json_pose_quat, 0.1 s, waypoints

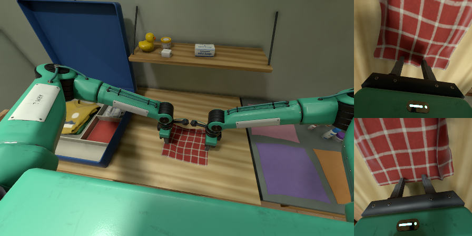R 471 -98 19, 0 1 -100, 100 -4 0, 48. L 478 115 20, 0 0 -100, -100 3 0, 48. Base. Head 9 52. Camera 131 11 649, 61 9 -79, 15 -99 0
{"right": {"position": [0.471, -0.098, 0.019], "rotation": [0.002, -0.723, -0.691, -0.003], "gripper": 0.048}, "left": {"position": [0.478, 0.115, 0.020], "rotation": [0.002, 0.695, -0.719, 0.001], "gripper": 0.048}, "base": [0.000, 0.000, 0.000], "head": [0.152, 0.899]}

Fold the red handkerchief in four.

{"right": {"position": [0.471, -0.097, 0.011], "rotation": [0.002, -0.723, -0.691, -0.004]}, "left": {"position": [0.479, 0.115, 0.012], "rotation": [0.001, 0.695, -0.719, 0.001]}, "head": [0.149, 0.899]}
